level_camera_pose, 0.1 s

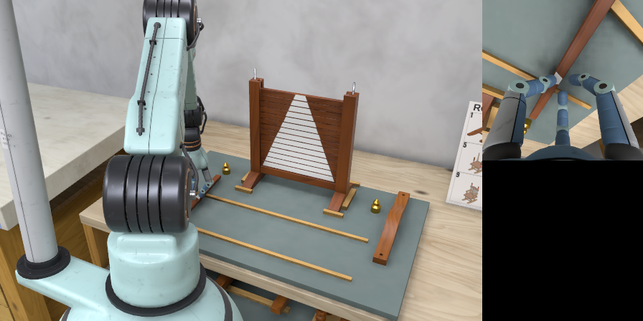R -156 738 1100, 0 100 0, -91 0 41, 24, tips 0 -20 146, 18 10 147, -17 10 147. Base. Camera 787, -1 50 87, 100 3 0
R461685525500600500409500541024t500500500i500500500m500500500 B500500500

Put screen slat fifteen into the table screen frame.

Rm500500499
